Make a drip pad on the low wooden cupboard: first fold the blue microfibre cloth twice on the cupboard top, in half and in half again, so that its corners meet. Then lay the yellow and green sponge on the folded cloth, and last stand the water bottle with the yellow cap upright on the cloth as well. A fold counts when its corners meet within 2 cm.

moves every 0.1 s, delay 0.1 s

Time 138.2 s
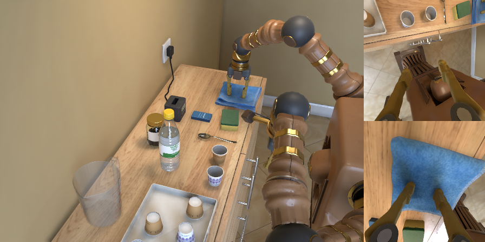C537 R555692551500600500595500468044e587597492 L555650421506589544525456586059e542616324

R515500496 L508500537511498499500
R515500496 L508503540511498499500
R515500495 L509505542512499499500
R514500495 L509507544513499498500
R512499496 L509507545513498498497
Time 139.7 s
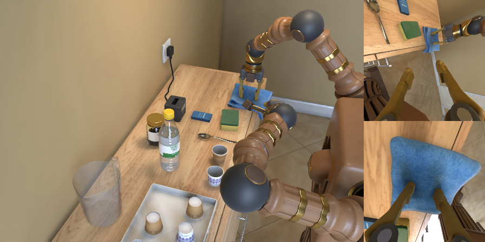C537 R565692548500600500595500468044e592592489 L565662479507553585514415551051e529625364

R502499500 L511513537511498499500
L511512533510498499500
L511513530509498499500
L510514528509498499497
L510515527508499499500e500546522
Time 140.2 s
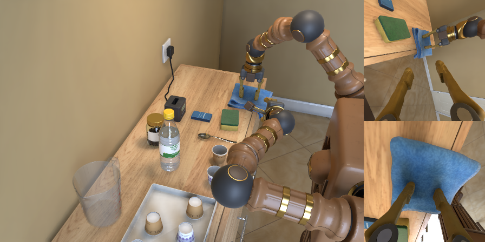C537 R566692548500600500595500468044e592592489 L569668492506541591512409540051e528641379

L509515527508499499496e502545520
L509515526508499499500
L510516526508499499500
L510515525508499499500
L510514523507499499500
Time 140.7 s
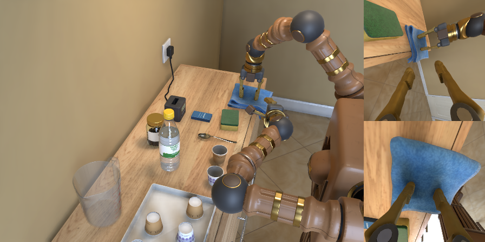C537 R566692548500600500595500468044e592592489 L573675504506529595509405529047e530658389

L509513521507499499503
L509512519506499499497
L508511517505499499500
L506510514504499500500
L505508510504499500500
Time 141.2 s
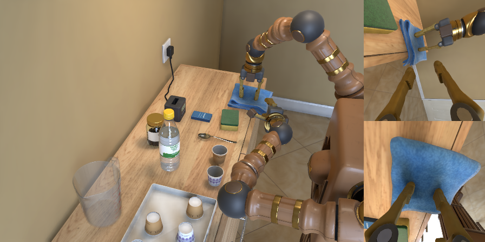C537 R566692548500600500595500468044e592592489 L576680512505522597508403521044e535671395

L504506508
hold
hold
hold
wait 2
L502502500
